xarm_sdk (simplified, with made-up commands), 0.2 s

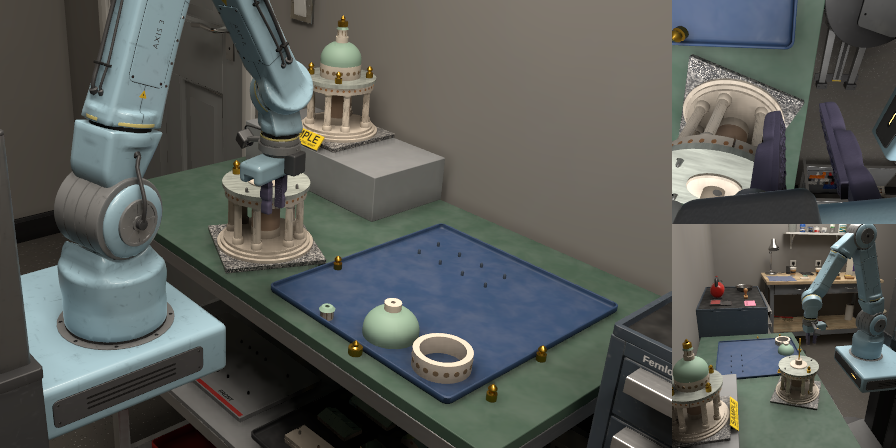R 379 29 169, 0 1 -100, -97 -26 0, 24. Camera -429 -1001 729, 61 67 -42, 75 -66 5
arm.set_servo_cartesian([378.9, 29.3, 169.3, -179.9, 0.6, -75.1])
arm.set_gripper_position(289)

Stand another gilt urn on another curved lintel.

arm.set_servo_cartesian([388.5, -31.9, 157.3, -179.9, 0.6, -75.2])
arm.set_gripper_position(336)
